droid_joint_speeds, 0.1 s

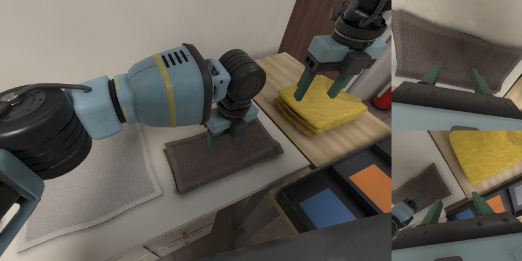R joints 133 65 -91 109 -81 99 -130, 469 -347 992, 0 0 -100, -9 -100 0, 70. L joints 114 -13 -91 69 85 -89 94, 464 -148 862, 0 0 -100, 21 -98 0, 67. Torso joints 378. Base. Head -12 52. Camera 199 -15 1274, 61 -12 -78, -20 -98 0

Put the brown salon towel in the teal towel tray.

[0.00, 0.00, 0.00, 0.00, 0.00, 0.00, 0.00, 0.36, -0.09, 0.03, -0.01, -0.03, -0.04, 0.10, -0.05, 0.36, 0.000, 0.000, 0.000, 0.00, 0.00, 0.00]
